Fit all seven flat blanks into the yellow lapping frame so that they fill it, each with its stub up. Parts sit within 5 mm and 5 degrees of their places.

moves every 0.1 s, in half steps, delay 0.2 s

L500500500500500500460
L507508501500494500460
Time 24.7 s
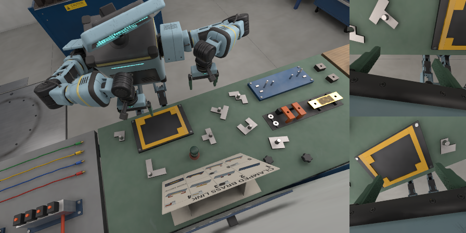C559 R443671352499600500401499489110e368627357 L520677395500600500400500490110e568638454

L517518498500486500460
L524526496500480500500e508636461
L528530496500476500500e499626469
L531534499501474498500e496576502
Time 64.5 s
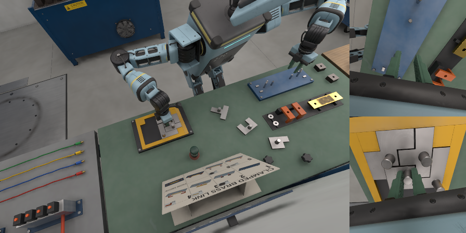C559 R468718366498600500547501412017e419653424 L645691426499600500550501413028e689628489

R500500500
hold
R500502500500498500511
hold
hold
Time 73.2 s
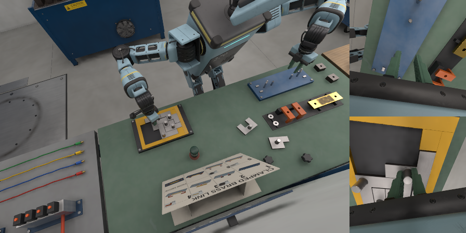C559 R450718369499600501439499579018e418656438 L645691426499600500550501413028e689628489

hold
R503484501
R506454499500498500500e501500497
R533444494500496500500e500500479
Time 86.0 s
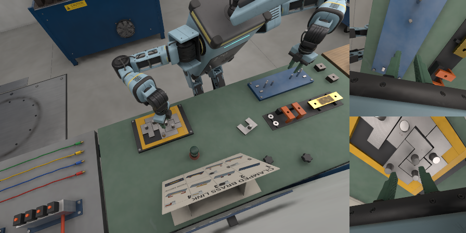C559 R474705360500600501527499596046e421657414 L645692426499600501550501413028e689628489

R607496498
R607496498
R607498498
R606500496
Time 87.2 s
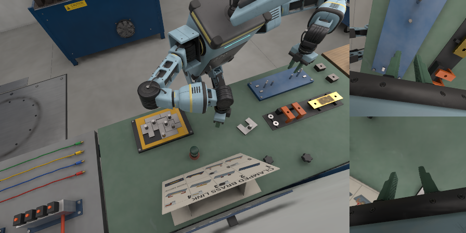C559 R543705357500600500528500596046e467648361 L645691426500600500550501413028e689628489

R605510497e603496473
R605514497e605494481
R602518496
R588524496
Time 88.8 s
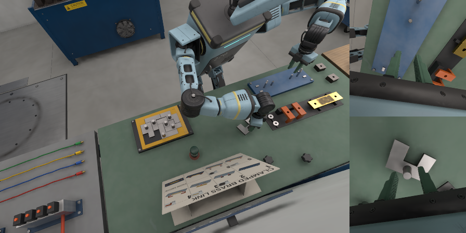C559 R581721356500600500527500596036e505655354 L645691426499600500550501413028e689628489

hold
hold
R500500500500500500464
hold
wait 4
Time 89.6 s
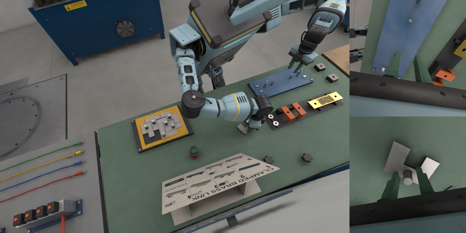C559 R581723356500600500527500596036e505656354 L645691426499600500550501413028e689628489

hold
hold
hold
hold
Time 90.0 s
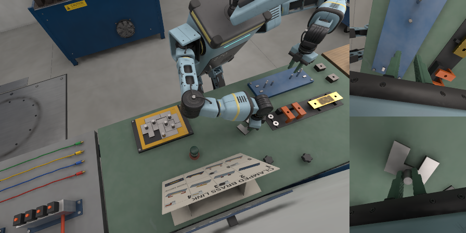C559 R581723356500600500527500596018e505656354 L645691426499600500550501413028e689628489

R500474500
R496444500
R473424496500502500500
R441428495500506500500
R417442492502508499500e417466505
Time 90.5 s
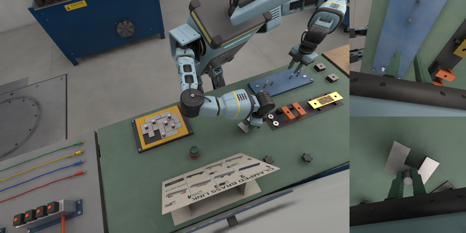C559 R580715356500600500527500596018e504653353 L645691425499600500550501413028e689628489

R404462490502508499500
R397474489501506502500
R395480490501506502500
R394484488500506500500
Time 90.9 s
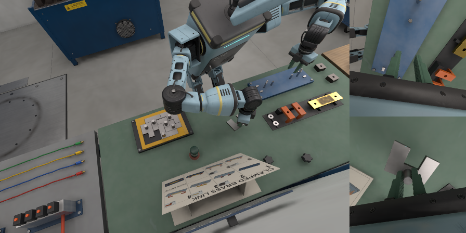C559 R562705354501600500533500594018e487647355 L645691426499600500550501413028e689628489

R392486489500506500500
R392488489500506500500
R395490490500506500500
R394492488501506502500
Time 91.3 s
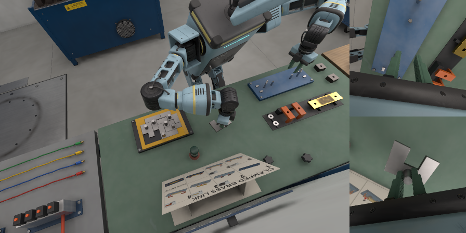C559 R536702352501600500537500593018e460648364 L645691426499600500550501413028e689628490

R395494490501506502500
R392494489500506500500
R392496489500506500500
R395496490501506502500
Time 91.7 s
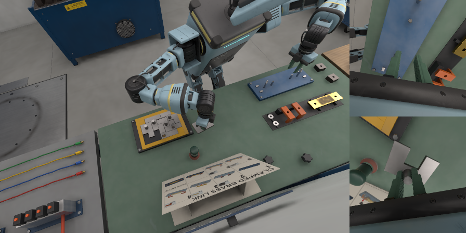C559 R513701349501600500541500591018e442651378 L645691426499600500550501413028e689628490

R395498490501506502500
R394500488500506500500
R394502488500508500500e458516570
R392502489500508500500e464518564
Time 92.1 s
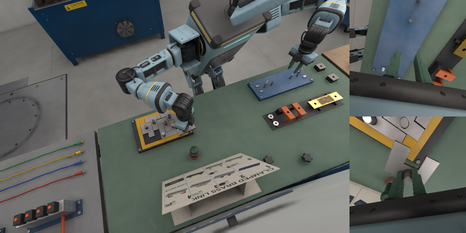C559 R490701347501600501545499589018e429653394 L645691426499600500550501413028e689628490

R395504490500506500500e470516559
R395506490500506500500e476510553
R398514491501506502500e481510549
R402524491499508503500e486508541
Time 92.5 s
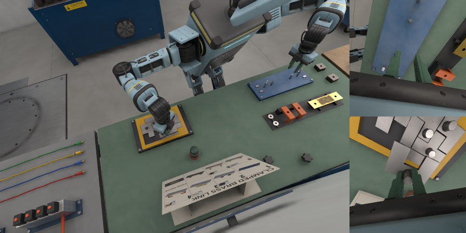C559 R467702345502600501550498587018e423656408 L645691426499600500550501413028e689628490

R414536491498508501500e490506532
R450544495500506500500e495502516
R483548498e497504506
R500530500
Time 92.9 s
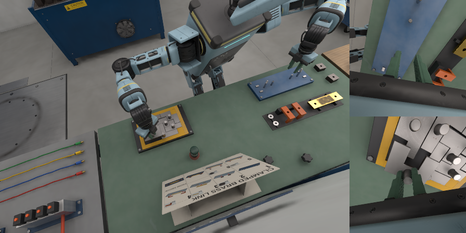C559 R450710344502600501554499584018e421658415 L645691426499600500550501413028e689628489

hold
hold
hold
hold
hold
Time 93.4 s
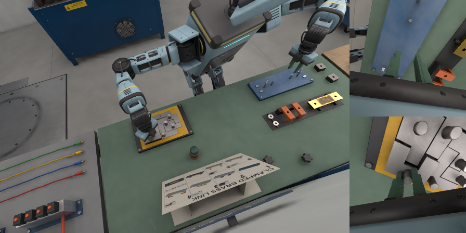C559 R450714344501600501554499584018e421658415 L645691426499600500550501413028e689628489

R500502500
R500506500
R500512500501498502500
R501514502
R501512502
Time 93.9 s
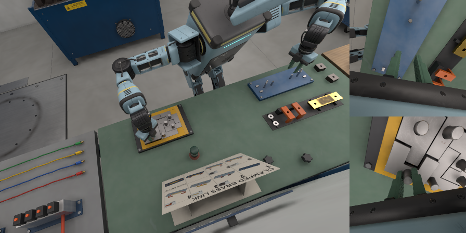C559 R450716344501600501554499584018e421658414 L645691426500600500550501413028e689628489

R500508500
hold
hold
hold
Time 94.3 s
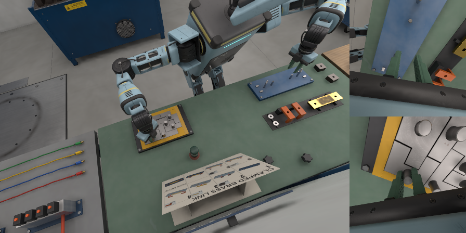C559 R450719344500600501554499584018e421658414 L645691426499600500550501413028e689628489

hold
R501502502502500499510
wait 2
R500500500
R500482500
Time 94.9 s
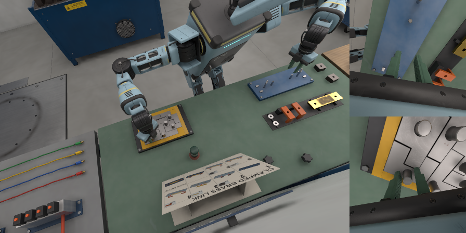C559 R450719344501600501554498584028e421657414 L645691426499600500550501413028e689628489

R500450500
R496420500
R487402498e501502497
R469400496500500500532
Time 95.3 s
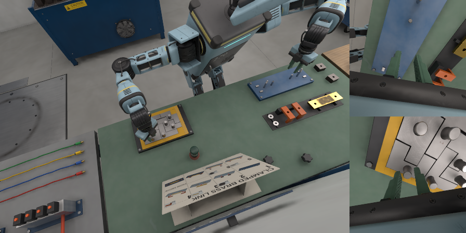C559 R449709344501600501554498584028e421657414 L645691426499600500550501413028e689628489

R445408495
R432430495e499476503
R435454496e497466508
R453474497e498472505
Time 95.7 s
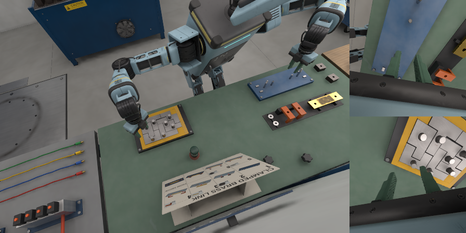C559 R441691343501600501554499584057e421657414 L645691426499600500550501413028e689628489

R480490497
hold
hold
R500500500
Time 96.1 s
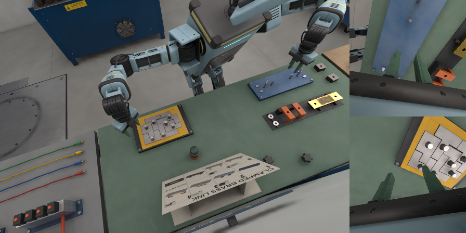C559 R433686343501600501554498584060e421652415 L645691426499600500550501413028e689628489

hold
hold
R498500501
hold
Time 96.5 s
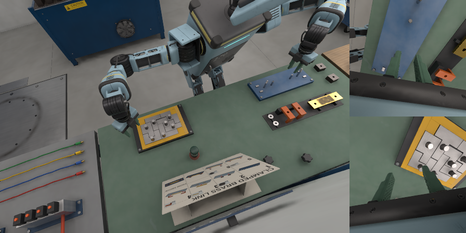C559 R433686343501600501554498584060e421652415 L645691426499600500550501413028e689628489

hold
hold
hold
hold
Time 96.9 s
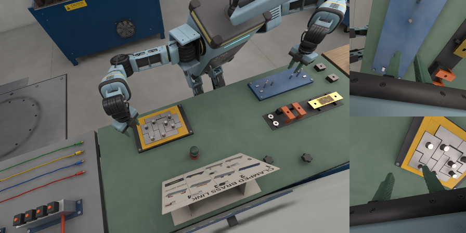C559 R433686343501600501554498584060e421652415 L645691426499600500550501413028e689628489

done
